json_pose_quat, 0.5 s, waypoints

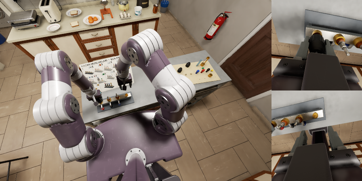R 387 -46 1057, 0 0 -100, 1 -100 0, 60. L 384 190 950, 0 0 -100, 1 -100 0, 42. Base. Camera 4 -17 1714, 45 -13 -89, -27 -96 0
{"right": {"position": [0.387, -0.046, 1.057], "rotation": [0.000, 1.000, 0.005, -0.001], "gripper": 0.060}, "left": {"position": [0.384, 0.190, 0.950], "rotation": [0.000, -1.000, -0.004, 0.001], "gripper": 0.042}, "base": [0.000, 0.000, 0.000]}

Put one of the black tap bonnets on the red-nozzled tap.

{"left": {"position": [0.385, 0.190, 0.938], "rotation": [0.000, -1.000, -0.003, 0.001], "gripper": 0.039}}
